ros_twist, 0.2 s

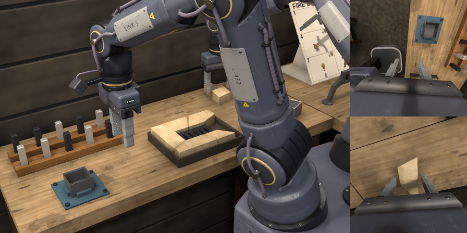R 608 -155 41, 0 0 -100, 27 96 0, 68. L 350 361 163, 0 0 -100, 100 -10 0, 50. Base. Camera -380 748 644, 71 -52 -47, -60 -80 -3

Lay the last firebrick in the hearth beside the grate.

right_twist: {linear: {x: 0.001, y: 0.002, z: -0.028}, angular: {x: 0.00, y: 0.00, z: 0.00}}
right_gripper: {position: 0.068}
left_twist: {linear: {x: 0.000, y: 0.000, z: 0.000}, angular: {x: 0.00, y: 0.00, z: 0.00}}
left_gripper: {position: 0.050}
cmd_vel: {linear: {x: 0.000, y: 0.000}, angular: {z: 0.00}}
